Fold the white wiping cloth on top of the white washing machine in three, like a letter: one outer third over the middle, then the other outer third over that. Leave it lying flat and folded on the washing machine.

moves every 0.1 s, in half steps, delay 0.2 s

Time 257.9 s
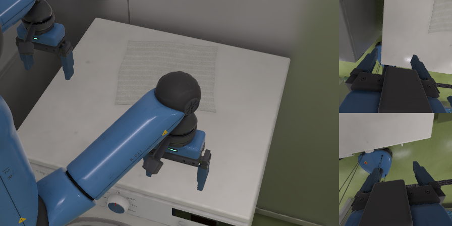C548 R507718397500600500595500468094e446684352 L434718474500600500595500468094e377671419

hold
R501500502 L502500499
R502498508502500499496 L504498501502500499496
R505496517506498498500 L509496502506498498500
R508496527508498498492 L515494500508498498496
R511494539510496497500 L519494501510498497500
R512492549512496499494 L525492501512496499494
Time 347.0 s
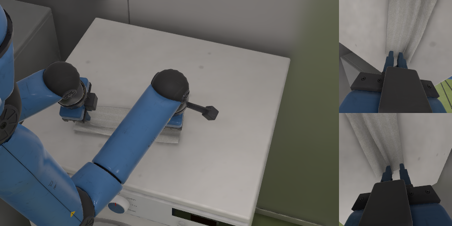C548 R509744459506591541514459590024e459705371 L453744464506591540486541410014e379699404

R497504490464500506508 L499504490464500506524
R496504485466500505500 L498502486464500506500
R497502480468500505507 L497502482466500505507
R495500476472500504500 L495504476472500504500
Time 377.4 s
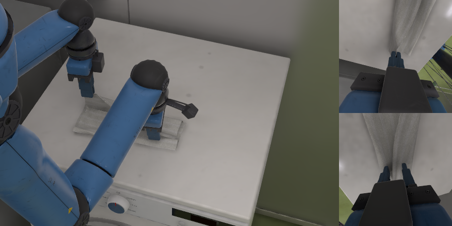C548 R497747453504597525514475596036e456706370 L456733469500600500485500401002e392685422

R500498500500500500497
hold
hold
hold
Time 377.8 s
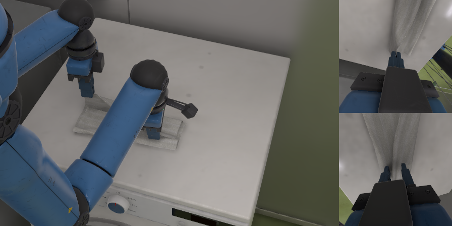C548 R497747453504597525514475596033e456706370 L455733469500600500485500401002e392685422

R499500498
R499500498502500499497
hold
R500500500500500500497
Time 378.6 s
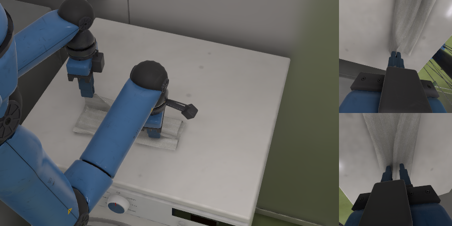C548 R497747453504597526514474596021e456706370 L456733469500600500485500401002e392685422

hold
R500498500500500500497
hold
R500500500500500500497
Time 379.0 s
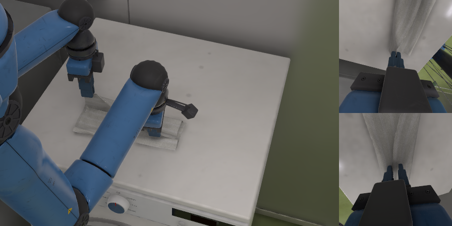C548 R497747453504597526514474596018e456706370 L456733469500600500485500401002e392685422

hold
R500500500500500500497
hold
R498498499500500500497
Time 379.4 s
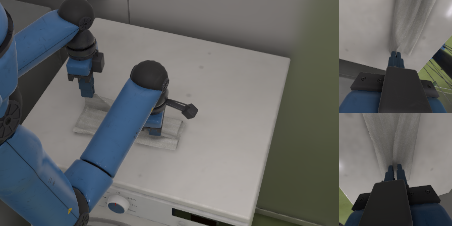C548 R497747453504597525514474596008e456706370 L456733469500600500485500401002e392685422

hold
R500500500
hold
hold
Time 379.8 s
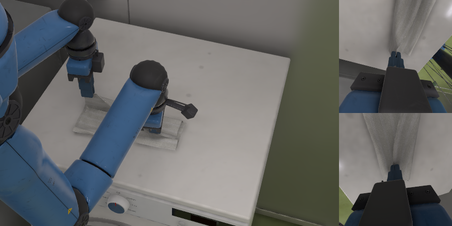C548 R496746453504597525514474596000e456706370 L456733469500600500485500401002e392685422

hold
R500488500 L499498498500500500497
R499478498
R496482493496500501500
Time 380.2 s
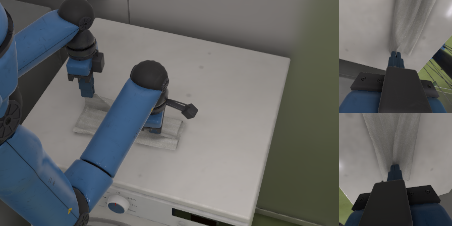C548 R497746453504597525514474596000e456706370 L456733469500600500485500401002e392685422

R490494488490500501500 L498500501500500500506
R482500482484500502500
R476504475478500504500 L500500500
R473504470476500505500
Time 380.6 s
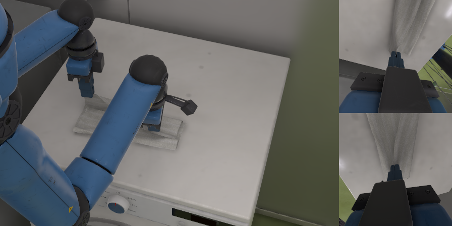C548 R496744452504597522514478596000e456706371 L455732469500600500485500401002e392685422

R473502472478500502500 L500498500
R479500479482500503500 L500496500
R487500485487500504500 L501496502
R493502491 L499496502
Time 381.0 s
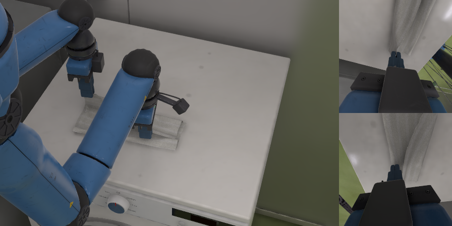C548 R490744446501600506515494599000e456705373 L455733469500600500485499401002e392685422

R499506498 L498496501
R500512500 L500494500
R500516500 L500494500
R500520500 L500494500
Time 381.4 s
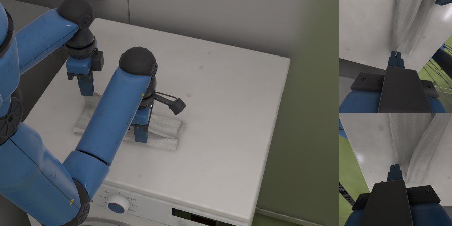C548 R489745444500600500515500599000e456705373 L455732470500600500485500401002e392685422

R500518500 L500494500
R500514500 L501496502
R500510500
L499500496502500499500
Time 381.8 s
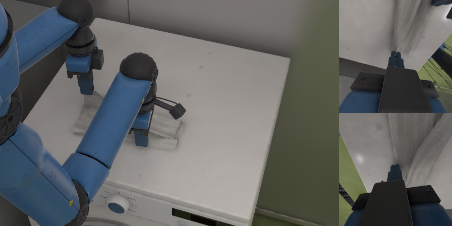C548 R489749444500600500515500599000e455705373 L455730470500600500485500401002e392685423

L498502492506500498500
L497504490506500498500
L497506490506500500500
L499508488508500500500
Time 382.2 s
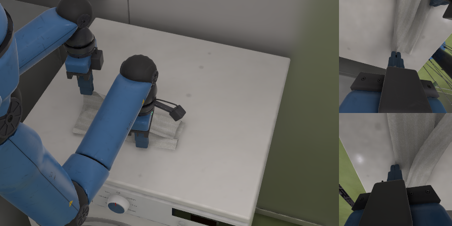C548 R489750444500600500515500599000e455705373 L455731469500600502485502401002e391687421

L498510484508500498500
L496510487510500497500
L494512487510500499500
L496514485510500499500
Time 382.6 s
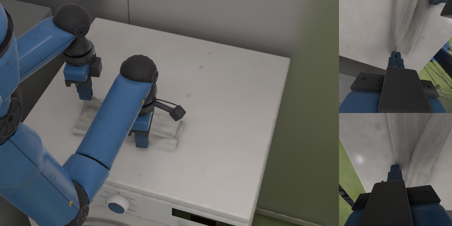C548 R489750444500600500515500599000e455705373 L455733466501600508485508401002e388690416

L497516482510500499500
L495516481512500499500
L495516481512500497500
L493518483510500497500
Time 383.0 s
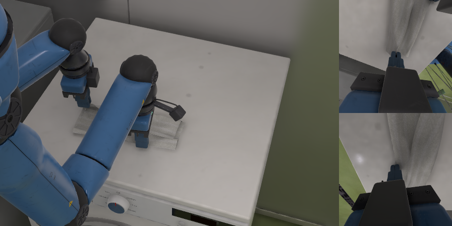C548 R489750444500600500515500599000e455705373 L454735463502599515485515402002e386693413

L496518485510500499500
L496518487510500499500
L496518487510500499500
L497516488508500498500
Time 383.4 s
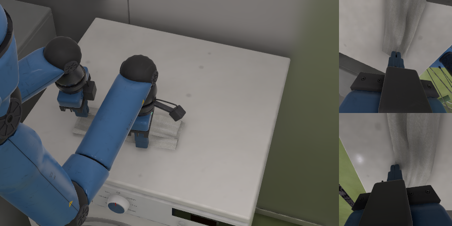C548 R489750444500600500515500599000e455705373 L452740459504597524485524404002e381698406

L498516492508500498500
L498514494508500498500
L498514492506500500500
L498512494504500501500
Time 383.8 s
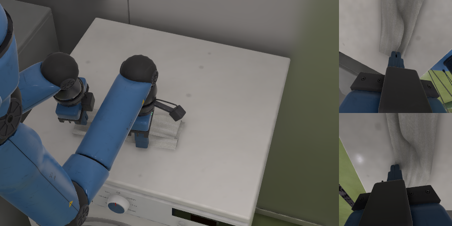C548 R489750444500600500515500599000e455705373 L452743457505595529486530406002e379699404

L499510496504500499500
L499506498
hold
hold
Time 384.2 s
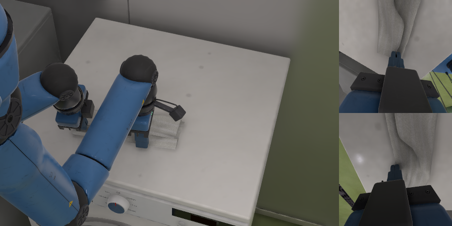C548 R489750444500600500515500599000e455705373 L451746455505594533486534407002e377701402

hold
R499494498
R499488498
R501484502
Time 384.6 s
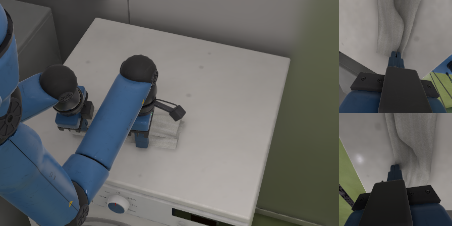C548 R489750444500600500515500599000e455705373 L451746456505594533486534407002e377701402

R501480502
R501478504
R502478506
R499476513
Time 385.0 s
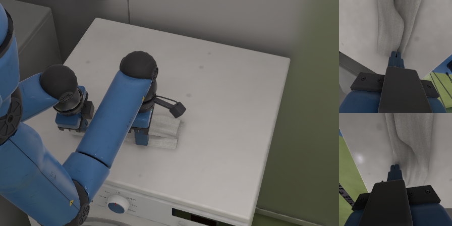C548 R489746444500600500515500599000e456705374 L452746456505594533486534407002e377701402

R500476521
R500480529
R502484535
R503490534
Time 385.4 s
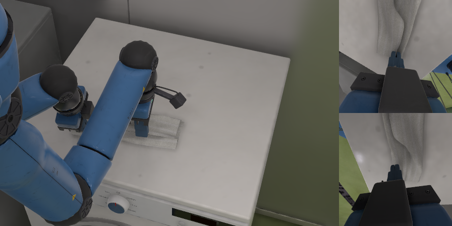C548 R489741448500600500515500599000e457704378 L452746455505594533486534407002e377701402

R505496534
R505500532
R502500529
R501500525
